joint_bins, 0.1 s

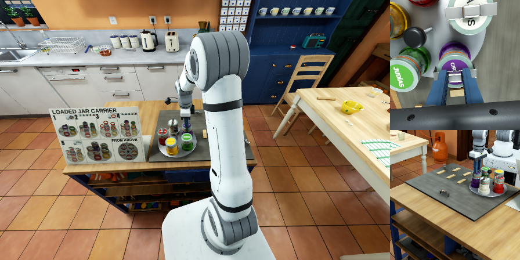R joints -1 24 108 0 48 -73, 559 5 132, 0 0 -100, 96 -27 1, 21. Torso joints 555. Camera 0 127 686, 65 -20 -73, -29 -96 0

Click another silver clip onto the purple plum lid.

128 129 129 128 127 128 24 128
